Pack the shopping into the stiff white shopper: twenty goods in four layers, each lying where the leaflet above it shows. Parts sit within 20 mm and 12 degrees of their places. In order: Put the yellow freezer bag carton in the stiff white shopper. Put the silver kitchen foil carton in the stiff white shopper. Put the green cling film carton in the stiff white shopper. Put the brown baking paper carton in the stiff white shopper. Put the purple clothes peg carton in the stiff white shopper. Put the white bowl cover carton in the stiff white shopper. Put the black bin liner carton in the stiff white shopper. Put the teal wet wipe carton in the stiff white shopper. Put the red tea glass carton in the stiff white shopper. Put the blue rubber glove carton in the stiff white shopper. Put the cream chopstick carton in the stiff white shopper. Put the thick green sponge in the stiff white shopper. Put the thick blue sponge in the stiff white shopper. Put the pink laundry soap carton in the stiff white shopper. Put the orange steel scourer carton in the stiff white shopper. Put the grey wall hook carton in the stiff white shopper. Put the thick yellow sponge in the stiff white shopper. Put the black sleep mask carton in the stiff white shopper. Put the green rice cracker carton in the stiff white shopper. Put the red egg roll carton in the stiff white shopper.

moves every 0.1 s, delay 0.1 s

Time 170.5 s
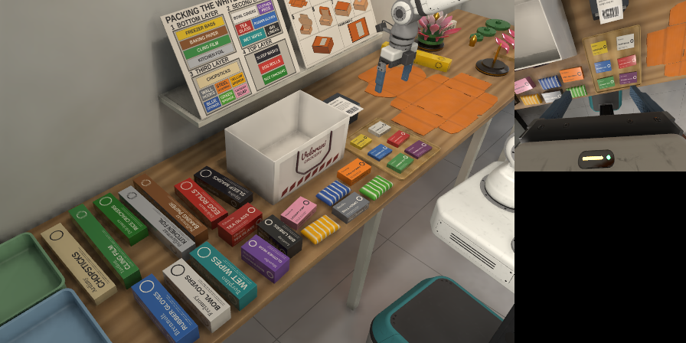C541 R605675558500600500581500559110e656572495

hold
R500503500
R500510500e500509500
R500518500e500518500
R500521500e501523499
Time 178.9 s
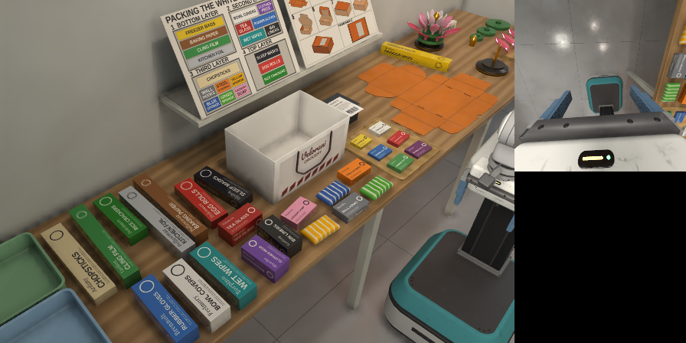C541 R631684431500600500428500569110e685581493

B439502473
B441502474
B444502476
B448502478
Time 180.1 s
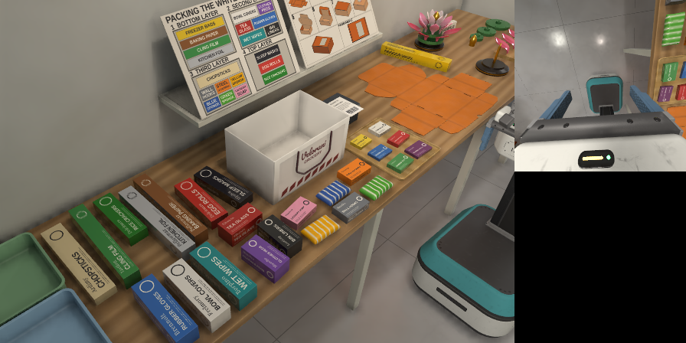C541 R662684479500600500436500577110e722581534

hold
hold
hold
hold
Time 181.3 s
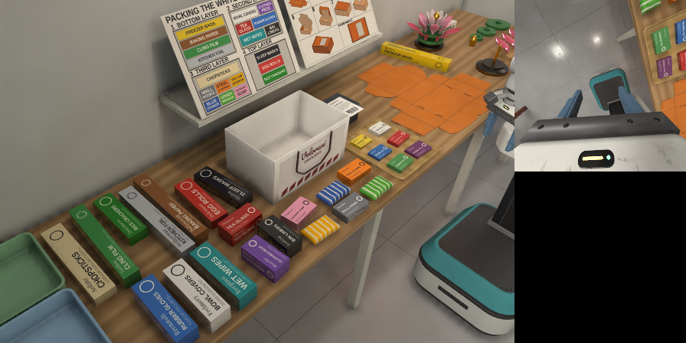C541 R665684500500600499463501593063e731579546

R503499544501521500500
R503500543500520500500
R504500543500520500500
R504500543501521500500
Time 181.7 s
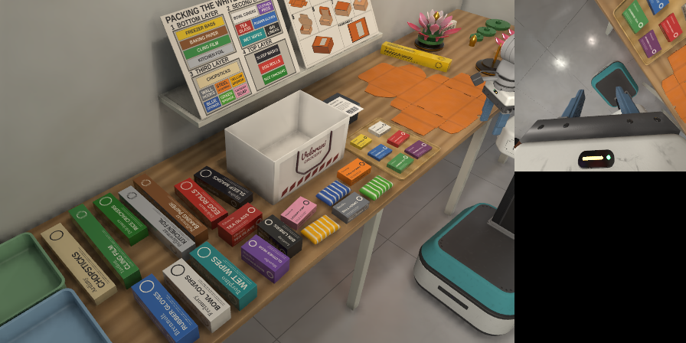C541 R667684519500600499494501600058e740577553

R504499544501521500500
R503500544501521500500
R503500544501520500500
R503500544501520500500
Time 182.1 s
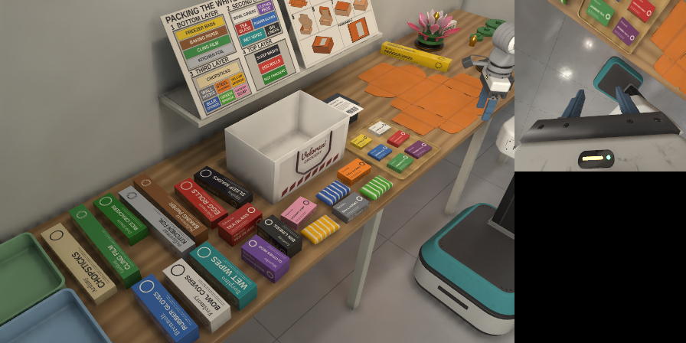C541 R668684535500600499520501598058e745577555

R504500543501521500500
R504499544501521500500
R503499544501521500500
R503500544501520500500
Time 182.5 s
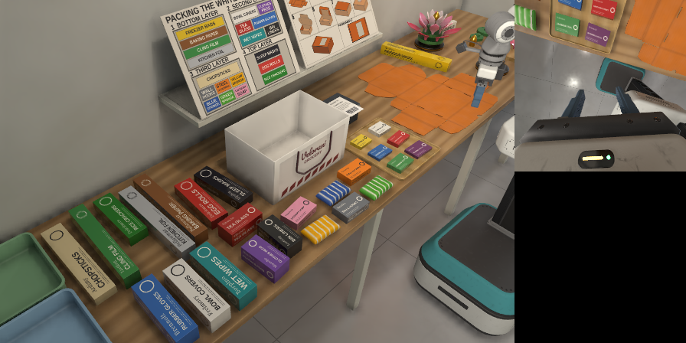C541 R669684552500600499547501588058e749577556

R503500544501520500500
R503500544501521500500
R503500544501521500500
R502500544501520500500
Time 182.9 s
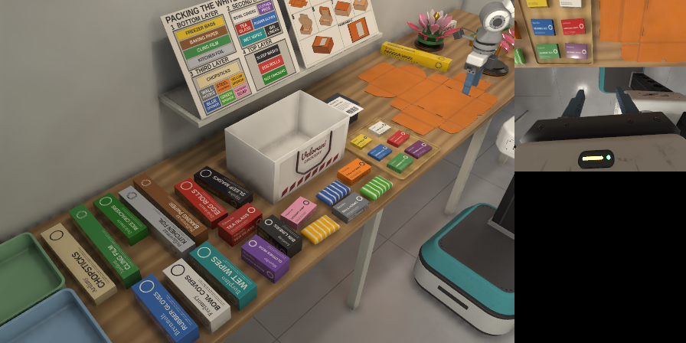C541 R671684570500600500571501571058e749577554

R503500544501520500500
R503499544501521500500
R503499544500521499500
R502500544500521499500
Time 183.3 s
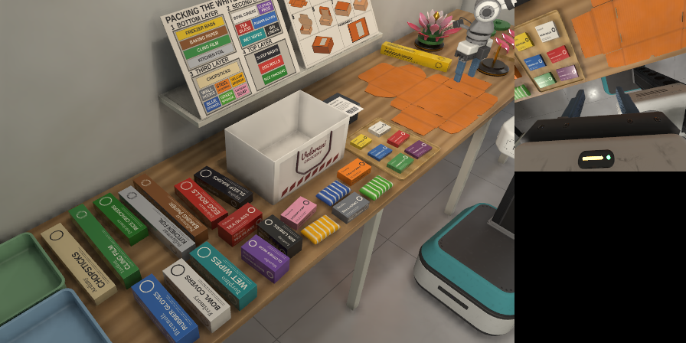C541 R672684588499600500588501548058e745577555

R502500544501520500500
R503500544501520500500
R503500544501521500500
R502500545501521500500
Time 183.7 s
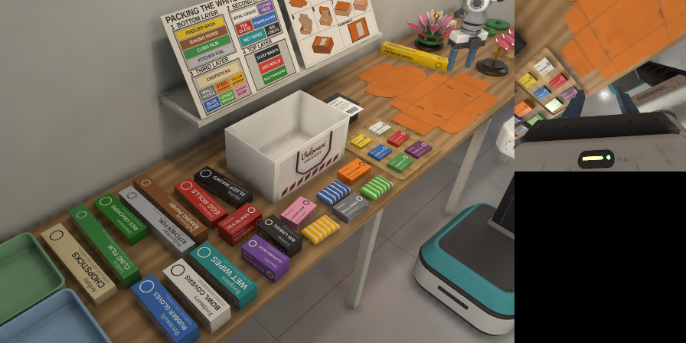C541 R674684605500600499598500521058e739577559

R502500545501521500500
R503500544501520499500
R503500544501520499500
R503500544501521500500
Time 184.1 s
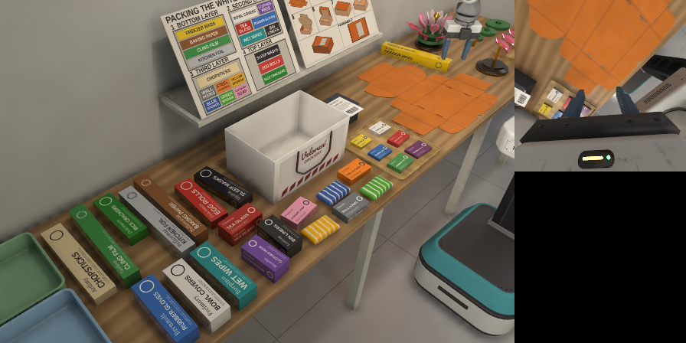C541 R675684623500600500600500492058e733579567

R503500544500521500500
R503500544500521500500
R503500544501520500500
R503500544501520500500
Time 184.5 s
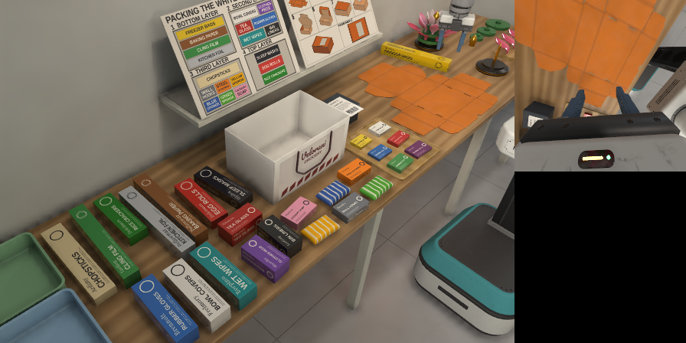C541 R677684641500600499593500463058e727581577

R503500544501520500500
R503500544500521500500
R504500543500521500500
R504500544501521500500
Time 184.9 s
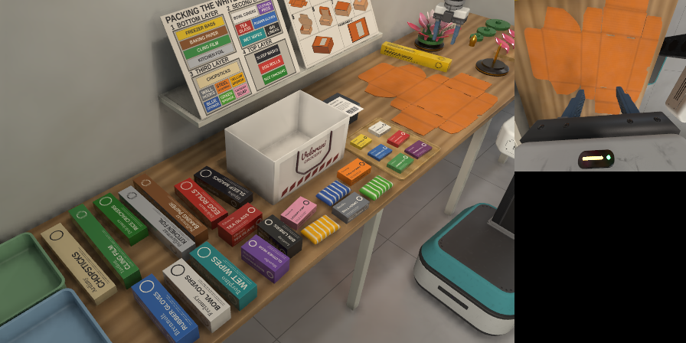C541 R678684658500600500579500438058e723585588

R503501544501520499500
R503501544501520500500
R503502542500521500500
R503504541500521500500
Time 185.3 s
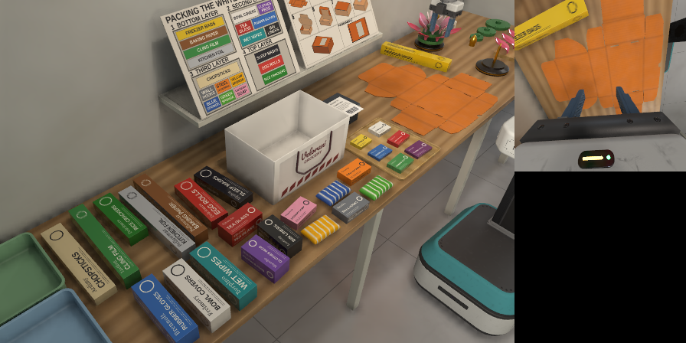C541 R679684676500600500558500418058e720591600

R503506540500521500500
R503508540501520500500
R504510539501520500500
R503513537501520500500
